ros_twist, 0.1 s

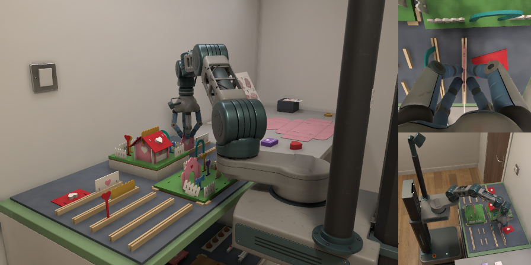R 620 -287 97, 0 0 -100, 71 -71 0, 17, tips 0 -18 157, 19 0 158, 0 18 158, -19 0 158. Base. Camera -152 761 470, 54 -80 -27, -83 -56 0

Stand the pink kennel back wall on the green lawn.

twist: {linear: {x: 0.000, y: 0.000, z: 0.000}, angular: {x: 0.00, y: 0.00, z: 0.00}}
gripper: {position: 0.006}
thumb: {thumb_x: 0.000, thumb_y: 0.013, thumb_z: 0.000}
index: {index_x: -0.013, index_y: 0.000, index_z: 0.000}
middle: {middle_x: 0.000, middle_y: -0.015, middle_z: 0.000}
ring: {ring_x: 0.016, ring_y: 0.000, ring_z: 0.000}
cmd_vel: {linear: {x: 0.000, y: 0.000}, angular: {z: 0.00}}
